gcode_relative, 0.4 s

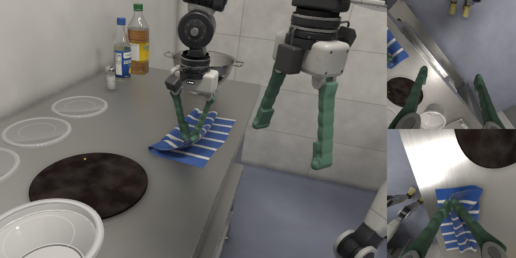R 612 -303 60, 0 0 -100, 70 -71 0, 2. L 586 -27 184, 0 0 -100, 0 100 0, 124. Camera 949 301 421, -44 -78 -45, -88 46 7

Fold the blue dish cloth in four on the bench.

T1 G91 G1 X-1.3 Y7.3 Z-31.5 A0.1 B0.0 C0.2 S0.1
